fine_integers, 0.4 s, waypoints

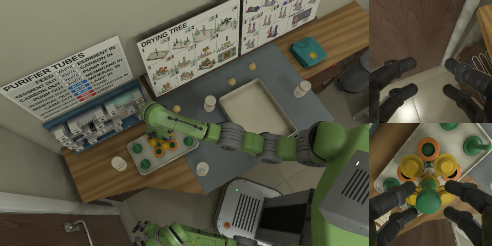R 659 -124 227, 0 0 -100, -100 -6 0, 33, tips 19 -25 147, 18 25 147, -18 24 146, -18 -25 147. L 587 310 182, 58 29 -77, 44 -90 0, 32, tips 18 24 147, 18 -24 147, -18 -24 146, -18 24 146. Base. Camera 430 169 1397, 12 -31 -95, -94 -34 -1
65926,-12395,22666,22821,-21503,12,3339,1859,-2456,14659,1842,2482,14660,-1842,2437,14641,-1842,-2491,14660,58704,30997,18217,-27397,-6350,-9970,3246,1842,2404,14677,1842,-2443,14664,-1842,-2377,14613,-1842,2427,14644,0,0,0

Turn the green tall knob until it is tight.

66074,-12386,22603,29816,-9775,11,3341,1866,-2507,14654,1842,2520,14657,-1842,2446,14635,-1842,-2507,14650,58725,31011,18255,-27400,-6355,-9974,3251,1842,2410,14675,1842,-2452,14659,-1842,-2393,14612,-1842,2437,14639,-1,-15,3
